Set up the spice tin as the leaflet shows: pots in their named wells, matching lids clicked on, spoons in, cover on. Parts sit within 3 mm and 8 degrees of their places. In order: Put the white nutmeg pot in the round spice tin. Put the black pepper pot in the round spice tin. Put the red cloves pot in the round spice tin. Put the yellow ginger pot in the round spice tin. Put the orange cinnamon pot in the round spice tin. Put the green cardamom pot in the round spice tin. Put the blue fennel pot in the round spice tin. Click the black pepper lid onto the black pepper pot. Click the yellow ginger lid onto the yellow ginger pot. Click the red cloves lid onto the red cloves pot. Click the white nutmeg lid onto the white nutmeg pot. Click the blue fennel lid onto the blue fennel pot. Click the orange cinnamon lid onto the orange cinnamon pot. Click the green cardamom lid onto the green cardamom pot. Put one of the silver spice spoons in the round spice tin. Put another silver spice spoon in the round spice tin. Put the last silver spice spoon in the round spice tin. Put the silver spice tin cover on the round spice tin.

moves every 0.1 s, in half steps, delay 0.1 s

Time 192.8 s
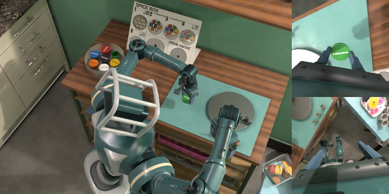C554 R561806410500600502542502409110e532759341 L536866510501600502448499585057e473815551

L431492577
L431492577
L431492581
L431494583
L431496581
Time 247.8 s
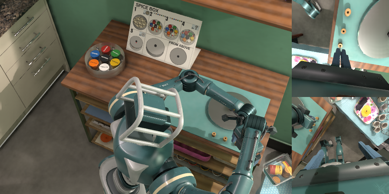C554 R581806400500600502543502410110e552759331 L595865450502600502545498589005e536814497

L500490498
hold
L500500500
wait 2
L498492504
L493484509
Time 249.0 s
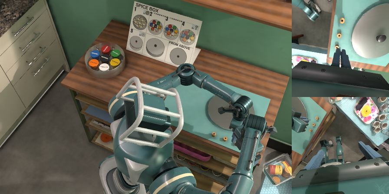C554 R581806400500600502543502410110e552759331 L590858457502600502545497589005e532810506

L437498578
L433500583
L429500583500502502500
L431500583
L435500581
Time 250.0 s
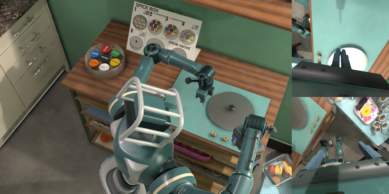C554 R581806400500600502543502410110e552759331 L555857500503600501546498589005e492813541

L433498579
L433498581500502502500
L433498581
L431500579
L429500577
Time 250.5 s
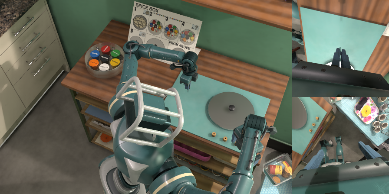C554 R581806400500600502543502410110e552759331 L535857524502600501547498588005e461814547

L427498577
L425498577
L425498573
L422498569
L420498565
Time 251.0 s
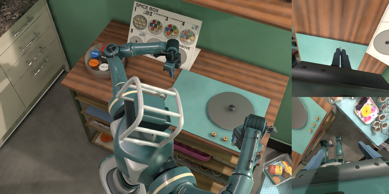C554 R581806400500600502543502410110e552759331 L515857544502600501547498588005e438816542

L420500560
L418500558
L414500556500502500500
L412500556e444506468
L414500558e454508471
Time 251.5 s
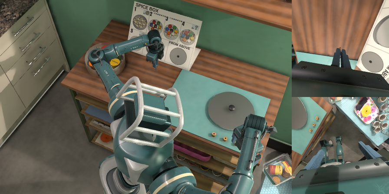C554 R581806400500600502543502410110e552759331 L495857559502600501548498588005e424816536

L416500556e460508473
L415500554e466504472
Re500498500 L413502554e470504476
L412502556e477502480
L412502558e483500483
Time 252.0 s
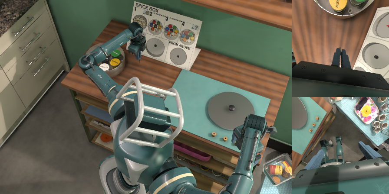C554 R581806400500600502543502410110e552759331 L471857574503600501548498588005e413818528

L414502556e487500489
L419504552e493500492
L429508547
L454522533
L477538518
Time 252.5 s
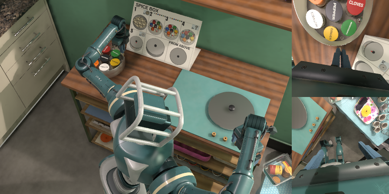C554 R581805400500600502543502410110e552758331 L449858589503600501548498588005e411818525

L492536507
L500526502
L502512500
hold
hold
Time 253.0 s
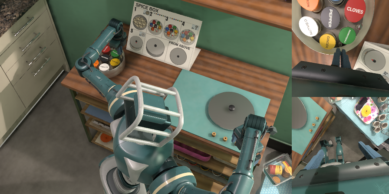C554 R581806400500600502543502410110e552758331 L446865591502600501548498588005e410818525

L500504500
L500510500
L498518500
L498522500
L498518500
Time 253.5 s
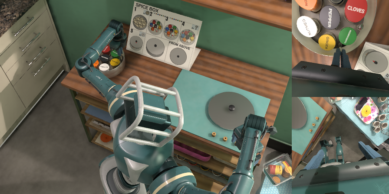C554 R581806400500600502543502410110e552758331 L446868591502600501548498588005e410818525

L500514500
hold
L500502500
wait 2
L502502500
L502506500
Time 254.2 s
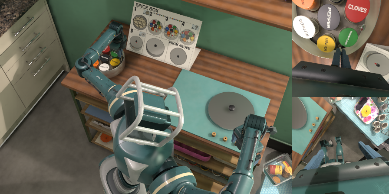C554 R581806400500600502543502410110e552758331 L446870591502600501548498588005e410818525

L502508498
L500510498
L500510500e498508496
L500510500
L500510500
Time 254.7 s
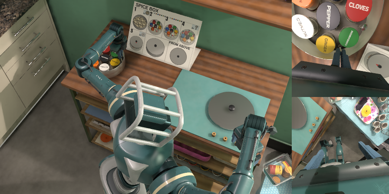C554 R581806400500600502542502409110e552758331 L446873591502600501548498588005e410818525

L500512500
L500510500
L500508500
hold
hold
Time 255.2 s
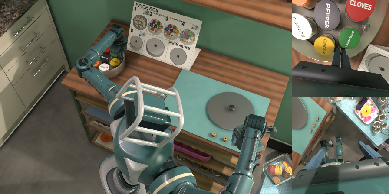C554 R581806400500600502543502410110e552758331 L446875591502600501548498588005e410819525

hold
L500500500
L500502500
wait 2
L500502500500500500514
L500500500500500500504
hold
L500500500
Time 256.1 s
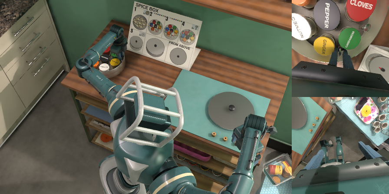C554 R581806400500600502543502410110e552758331 L446876591502600501548498588009e410819525

hold
hold
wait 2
L500494500
L500486502
L498476502
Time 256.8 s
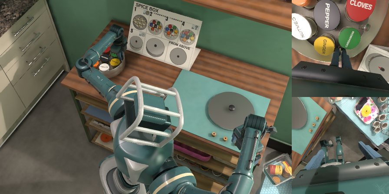C554 R581806400500600502543502410110e552758331 L446874591502600501548498588009e410819525

L500468500
L500466500
L500468500
L500476500
L500484498
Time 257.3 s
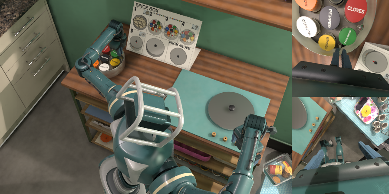C554 R581806400500600502543502410110e552758331 L446866591502600501548498588009e410818525

L500492500
hold
L500500500
hold
L502500498500500500503
L508498495
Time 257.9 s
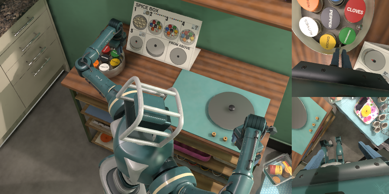C554 R581806400500600502543502410110e552758331 L446865591502600501548498588009e410818525

L515496491500500500506
L529492482e500508498
L540490475500500500504
L556492468
L572494461500500500503
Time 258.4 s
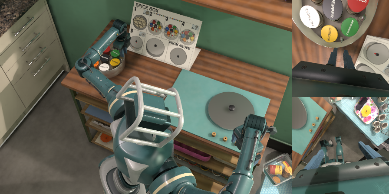C554 R581806400500600502543502410110e552759331 L455863585502600501548498588020e410818525

L583496452
L587498448
L589502446
L591504446500500500505e530502524
L591502446e536502528
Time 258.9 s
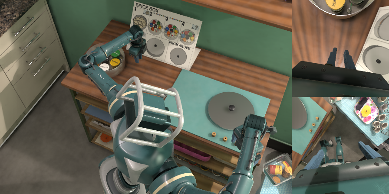C554 R581806400500600502543502410110e552759331 L476863573502600502548498588027e414817528

L589500448e542500531
L587500448
L587502446498500498505
L588502444
L588500444500500500500
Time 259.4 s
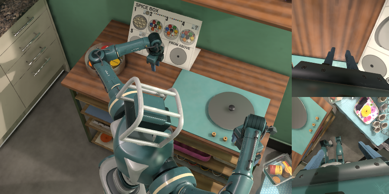C554 R581806400500600502543502410110e552759331 L502863557502600501548498588033e429817538

L589500446
L587502446500500500505e574492527
Re502494498 L586502444e578488523
L586502444
L587500448
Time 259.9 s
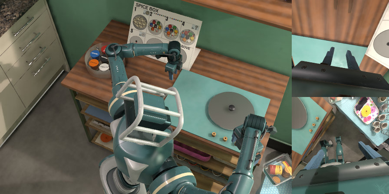C554 R581806400500600502543502409110e552758331 L526864542501600502548498588038e451815546

L587500448500500498505
L587500448
L587502446e594492496
L589502448
L589500448500500500505
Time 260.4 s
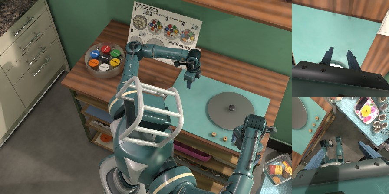C554 R581806400500600502543502409110e552759331 L547864529502600502547497588043e471815546

L589500448
L587502450
L589500450
L589500450500500498505
L587500448
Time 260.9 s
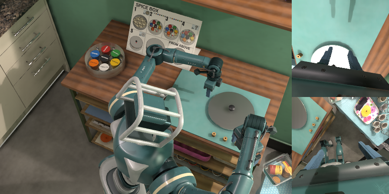C554 R581806400500600502543502410110e552759331 L571864515501600502547498588052e497814539

L585500448
L581502450
L573506455
L556516466
L539524477500500498505
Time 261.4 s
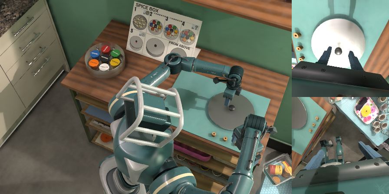C554 R581806400500600502543502410110e552759331 L594866501501600502547498588053e521814522

L519526489
L508522495
L502512500
L500504500
hold
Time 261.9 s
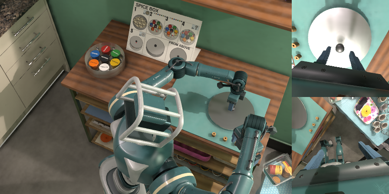C554 R581806400500600502543502410110e552759331 L596870500502600501547498588058e523817519

hold
L500500500500500500503
hold
L500500500500500500494
hold
hold
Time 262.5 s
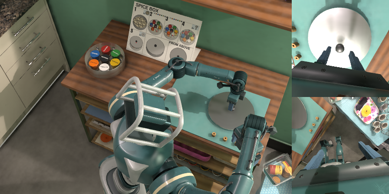C554 R581806400500600502543502410110e552759331 L596870500502600501547498588055e523817520

L500506498
L500514498500500500493
L498522496
L498528496500500500497
L498532498
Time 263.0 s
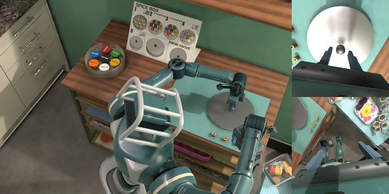C554 R581806400500600502543502410110e552759331 L596875499502600501547498588045e523819520

L500532500
L500526500
L500516500
hold
L500502500500500500503
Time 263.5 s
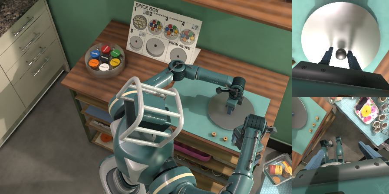C554 R581806400500600502543502410110e552759331 L596880499502600501547498588045e523821519

hold
L500500500500500500496
hold
hold
L500500502500500500493
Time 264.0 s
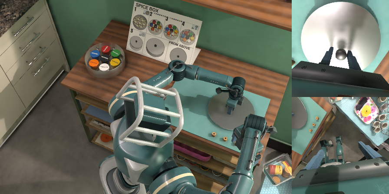C554 R581806400500600502543502410110e552759331 L596880499502600501547498588044e523822519

hold
L500498502
hold
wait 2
L500500500500500500463
hold
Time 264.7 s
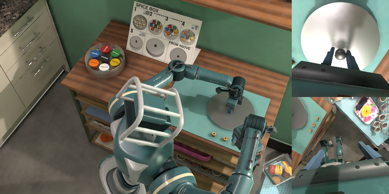C554 R581806400500600502543502410110e552759331 L596880499502600501547498588037e523821520

hold
hold
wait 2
L500496500
L502488500
L502478500
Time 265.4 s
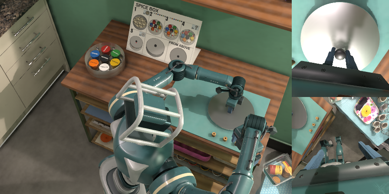C554 R581806400500600502543502410110e552759331 L596880499502600501547498588031e523821520

L500468500
L498458500
L500452500
L500450498
L500448498
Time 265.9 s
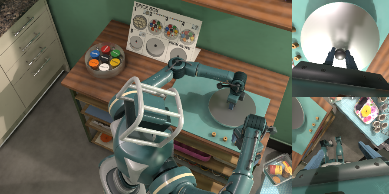C554 R581806400500600502543502410110e552759331 L596868499502600501547498588031e523816520

L500456498
L500466500
L500478500
L500484500
hold
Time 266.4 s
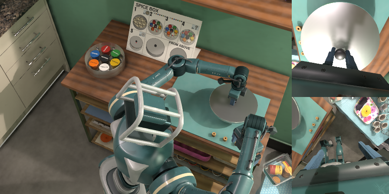C554 R581806400500600502543502410110e552759331 L596860499502600501547498588031e523812519

L500496500
hold
hold
L494500502
L486500507
L477500512
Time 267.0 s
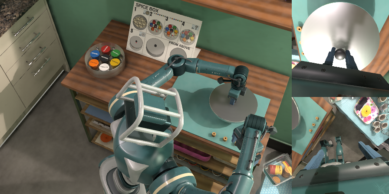C554 R581806400500600502543502410110e552759331 L595860499502600501547498588031e523812520

L469498518
L457498523
L448498530e453494543
L438498536
L433496541
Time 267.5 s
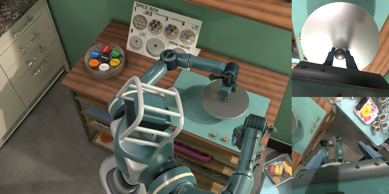C554 R581805400500600502543502410110e552758331 L584860506503600501547497588031e514812528

L425500541
L419498542
L417498542
L418498540
L422498537
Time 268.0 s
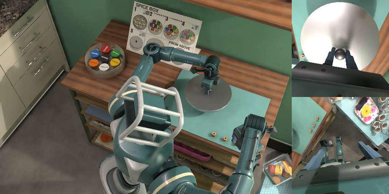C554 R581806400500600502543502410110e552758331 L561860518503600501547497588031e489813542

L422498537
L421498541
L419498544
L421496543
L421496543
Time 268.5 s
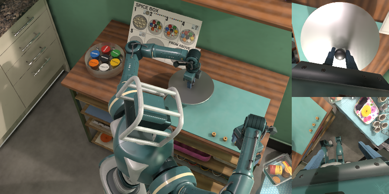C554 R581806400500600502543502410110e552758331 L540860529503600501547498588031e466814547

L419498544
L417500544
L419498544
L423498541
L423498541
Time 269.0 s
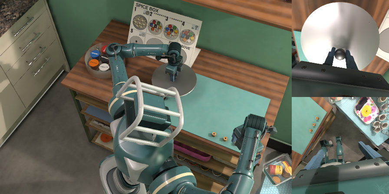C554 R581806400500600502543502410110e552758331 L520860540503600501547498588031e447815545

L419498542
L418498540e428510469
L420498537e434512466
Re498502502 L420498539e437512464
L419498542
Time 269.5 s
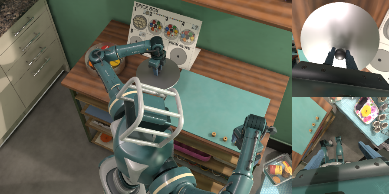C554 R581806400500600502543502410110e552759331 L496860552503600501547498588031e423818535

L419498542
L421496543
L421498543
L421500543e466510466
L421498543
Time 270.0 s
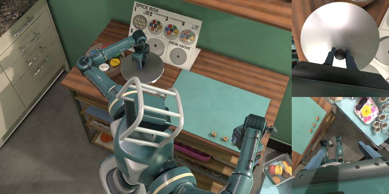C554 R581805400500600502543502410110e552758331 L474860563502600501547498588031e410819525

L421496541
L418496540
L421496541e478488477
L423498545e485484483
L423498545e489490489
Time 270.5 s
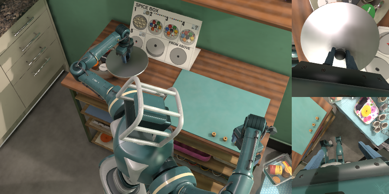C554 R581806400500600502542502409110e552758331 L455859574502600501547498588031e405818519

L423498545e493496490
L423498543e496498494
L423496541e498498498
L424498537
L434502532
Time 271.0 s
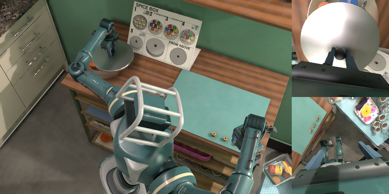C554 R581806400500600502543502409110e552758331 L431859586503600501547498588031e403817517

L446506528
L461516519
L477522512
L488522505
L496518500
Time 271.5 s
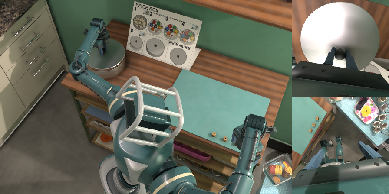C554 R581806400500600502543502410110e552758331 L422863591502600501547498588031e404816518

hold
hold
L502498500
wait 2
L502500498
L502500494
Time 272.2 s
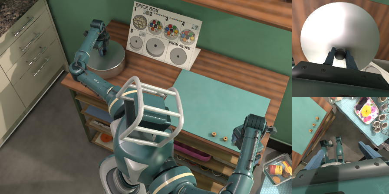C554 R581806400500600502543502410110e552758331 L422865591502600501547498588031e404817518

L500502494
L500506498
L500508500
L500508500
L500506498e500510500
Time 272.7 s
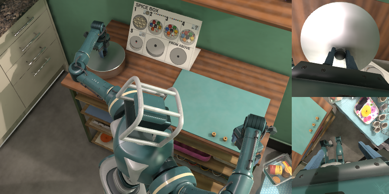C554 R581806400500600502543502410110e552758331 L422867590502600501547498588031e403817517

L500506498
hold
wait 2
L500500500
L498504500
L498506500
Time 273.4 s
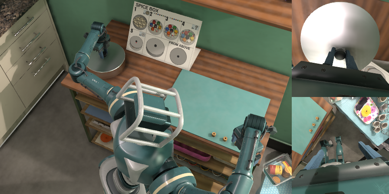C554 R581806400500600502543502410110e552759331 L422868590502600501547498588031e403818517

L500506500
hold
hold
L500508500
L500510500
L500512500
L500514500
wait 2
L498510500
L498504500
L498498500
